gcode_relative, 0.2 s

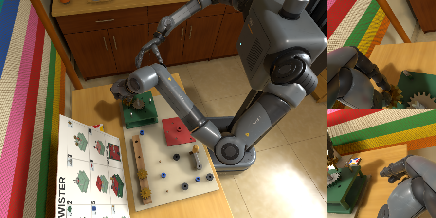R 526 -115 116, -9 80 -60, 100 9 -3, 96, tips 17 -13 122, 29 106 123, 6 107 125, -18 107 121. L 628 111 151, 1 -2 -100, -85 53 -2, 0, tips 17 -36 123, 24 -53 125, 6 -45 63, -14 -43 56. Base. Camera 508 615 827, -4 -55 -84, -100 4 2

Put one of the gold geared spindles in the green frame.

T2 G91 G1 X-0.8 Y-0.5 Z-4.4 A-0.6 B-0.7 C2.2 S0.0
